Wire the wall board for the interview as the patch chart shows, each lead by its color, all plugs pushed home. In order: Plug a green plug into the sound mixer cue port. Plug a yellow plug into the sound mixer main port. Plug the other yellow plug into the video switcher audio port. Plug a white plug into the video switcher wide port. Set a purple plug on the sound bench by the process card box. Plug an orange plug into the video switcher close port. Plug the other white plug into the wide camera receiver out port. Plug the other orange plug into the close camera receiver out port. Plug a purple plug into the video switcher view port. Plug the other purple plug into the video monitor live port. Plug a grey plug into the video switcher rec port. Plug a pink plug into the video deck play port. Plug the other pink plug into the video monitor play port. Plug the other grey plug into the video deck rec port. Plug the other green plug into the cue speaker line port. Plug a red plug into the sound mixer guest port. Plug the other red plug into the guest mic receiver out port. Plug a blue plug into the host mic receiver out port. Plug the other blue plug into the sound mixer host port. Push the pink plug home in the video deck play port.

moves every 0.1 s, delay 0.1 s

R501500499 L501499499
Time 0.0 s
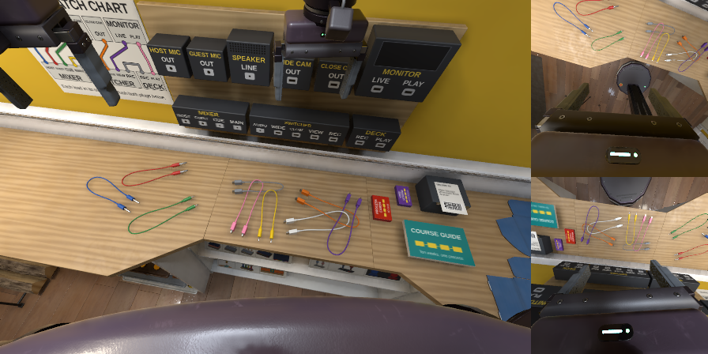C556 R519568343500600500400500495110e573497291 L431552317501600500600499505110e403487246 E498556

hold
hold
R501499498
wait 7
R501502499 L501502498
R501508499e498509502 L501508498e501508503
R501516498e498517501 L501515498e502516503
R501522498e499522502 L501522499e501521503
R501524499e500523503 L501525499e498522503
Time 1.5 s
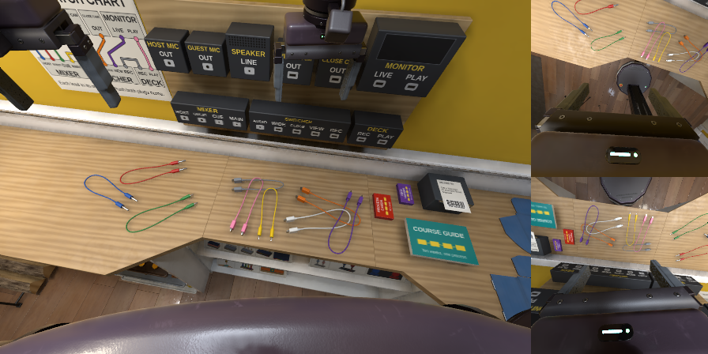C556 R519568343500600500400500495110e573496291 L431552317501600500600499505110e402486246 E498556

R500522499e499522502 L500522498e499521503
R500520498e498521501 L501519498e501520503
R501519498e498521501 L501519498e502520503
R501519498e498521501 L501519498e502520503
R501520499e498521501 L501520499e502520503
